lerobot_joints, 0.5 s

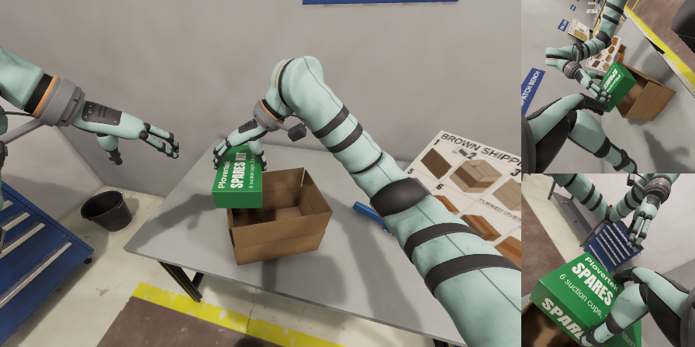R joints 83 24 -30 89 123 -113 20, 468 42 315, 0 4 -100, 0 100 4, 81, tips 13 -9 103, 18 97 100, 3 96 103. L joints 63 61 0 120 139 -126 27, 427 218 373, 33 9 -94, -26 96 0, 81, tips 13 10 103, 18 -89 104, 3 -90 105. Torso joints 233. Base. Head 0 33. Camera 154 0 566, 76 0 -65, 0 -100 0
{"right_j1.pos": 82.7, "right_j2.pos": 24.4, "right_j3.pos": -29.8, "right_j4.pos": 88.9, "right_j5.pos": 122.9, "right_j6.pos": -112.5, "right_j7.pos": 20.3, "right_grip.pos": 100, "right_thumb_x.pos": 12.9, "right_thumb_y.pos": -9.5, "right_thumb_z.pos": 102.8, "right_index_x.pos": 17.5, "right_index_y.pos": 96.6, "right_index_z.pos": 99.5, "right_middle_x.pos": 3.4, "right_middle_y.pos": 95.6, "right_middle_z.pos": 102.6, "left_j1.pos": 62.7, "left_j2.pos": 60.9, "left_j3.pos": -0.4, "left_j4.pos": 119.5, "left_j5.pos": 138.9, "left_j6.pos": -125.8, "left_j7.pos": 27.2, "left_grip.pos": 100, "left_thumb_x.pos": 12.6, "left_thumb_y.pos": 10.4, "left_thumb_z.pos": 103.2, "left_index_x.pos": 17.7, "left_index_y.pos": -89.3, "left_index_z.pos": 104.1, "left_middle_x.pos": 2.9, "left_middle_y.pos": -90.0, "left_middle_z.pos": 105.2, "t1.pos": 233.3, "forward.pos": 0.0, "left.pos": 0.0, "turn_left.pos": 0.0, "pan.pos": 0.0, "tilt.pos": 32.9}

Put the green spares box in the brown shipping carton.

{"right_j1.pos": 82.9, "right_j2.pos": 24.3, "right_j3.pos": -29.9, "right_j4.pos": 88.9, "right_j5.pos": 122.8, "right_j6.pos": -112.5, "right_j7.pos": 20.5, "right_grip.pos": 97, "right_thumb_x.pos": 12.6, "right_thumb_y.pos": 16.6, "right_thumb_z.pos": 104.8, "right_index_x.pos": 16.8, "right_index_y.pos": 76.1, "right_index_z.pos": 104.9, "right_middle_x.pos": 3.8, "right_middle_y.pos": 78.7, "right_middle_z.pos": 104.7, "left_j1.pos": 62.4, "left_j2.pos": 61.0, "left_j3.pos": 0.0, "left_j4.pos": 119.6, "left_j5.pos": 139.1, "left_j6.pos": -125.8, "left_j7.pos": 27.1, "left_grip.pos": 100, "left_thumb_x.pos": 12.6, "left_thumb_y.pos": 10.7, "left_thumb_z.pos": 103.8, "left_index_x.pos": 18.0, "left_index_y.pos": -89.1, "left_index_z.pos": 103.7, "left_middle_x.pos": 2.9, "left_middle_y.pos": -89.8, "left_middle_z.pos": 105.2, "t1.pos": 233.4, "forward.pos": 16.2, "left.pos": -109.6, "turn_left.pos": 7.8, "pan.pos": 0.1, "tilt.pos": 32.9}
